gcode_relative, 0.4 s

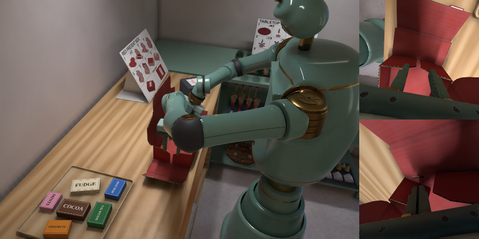R 475 -103 846, 37 25 -89, -93 12 -35, 2. L 457 124 880, 2 -1 -100, 100 -1 2, 42. Base. Camera 255 945 1597, 17 -81 -56, -97 -25 5

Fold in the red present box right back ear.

T1 G91 G1 X29.3 Y33.4 Z7.6 A-1.2 B-10.5 C-2.4 S6.1
T2 G91 G1 X0.0 Y0.0 Z0.0 A0.0 B0.0 C0.0 S43.7
